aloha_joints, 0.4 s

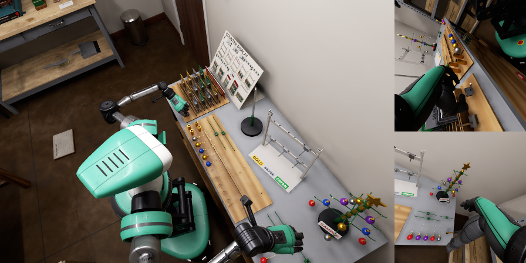R joints -2 128 36 95 114 -72 27, 506 -309 433, 0 0 -100, 100 0 0, 96, tips 15 -12 123, 21 106 124, 4 106 125, -13 107 122, -28 104 102. L joints 107 141 -109 113 123 -68 -117, 221 512 54, 38 11 -92, -33 94 -2, 17, tips 17 -25 107, 17 -70 108, 7 -43 74, -10 -40 66, -21 -39 60. Torso joints 223. Base. Camera 354 -392 1301, -5 51 -86, 98 -12 -13
[1.869, 2.459, -1.906, 1.972, 2.140, -1.195, -2.043, 0.17, 0.017, -0.025, 0.107, 0.017, -0.070, 0.108, 0.007, -0.043, 0.074, -0.010, -0.040, 0.066, -0.021, -0.039, 0.060, -0.033, 2.230, 0.629, 1.655, 1.992, -1.249, 0.464, 1.00, 0.015, -0.012, 0.123, 0.021, 0.106, 0.124, 0.004, 0.106, 0.125, -0.013, 0.107, 0.122, -0.028, 0.104, 0.102, 0.223, 0.000, 0.000, 0.000]

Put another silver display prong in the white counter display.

[1.878, 2.454, -1.928, 1.967, 2.131, -1.174, -2.063, 0.17, 0.017, -0.025, 0.107, 0.017, -0.070, 0.108, 0.007, -0.043, 0.073, -0.010, -0.040, 0.065, -0.021, -0.039, 0.060, -0.033, 2.230, 0.629, 1.654, 1.993, -1.249, 0.464, 1.00, 0.015, -0.012, 0.123, 0.021, 0.106, 0.124, 0.004, 0.106, 0.125, -0.013, 0.107, 0.122, -0.028, 0.104, 0.102, 0.223, 0.000, 0.000, 0.000]
